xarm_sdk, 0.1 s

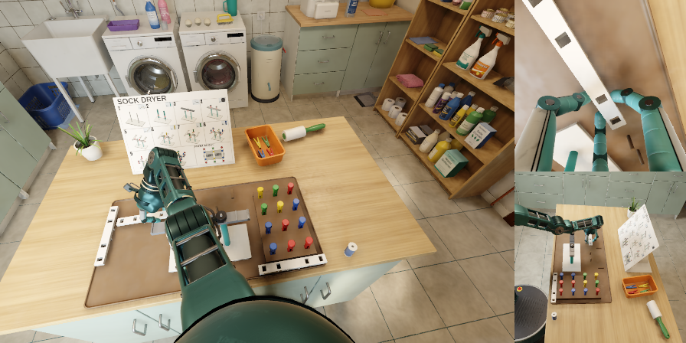R 491 356 892, 0 0 -100, 70 -72 0, 33, tips 0 -24 151, 23 13 153, -20 12 151. Base. Head 5 49. Camera 108 6 1594, 66 5 -75, 8 -100 0
arm.set_servo_cartesian([490.9, 355.9, 892.0, 179.9, -0.1, 44.1])
arm.set_gripper_position(188)
arm.move_thumb(0.0, -23.8, 151.3)
arm.move_index(23.2, 13.4, 152.6)
arm.move_middle(-20.2, 11.7, 150.7)
base.move(0.0, 0.0, 0.0)
head.move(4.6, 48.9)

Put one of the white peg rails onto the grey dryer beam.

arm.set_servo_cartesian([491.1, 356.2, 894.8, 180.0, -0.1, 44.1])
arm.set_gripper_position(103)
arm.move_thumb(0.0, -20.4, 150.0)
arm.move_index(13.8, 8.2, 149.3)
arm.move_middle(-15.2, 8.8, 148.8)
base.move(0.2, 0.0, 0.0)
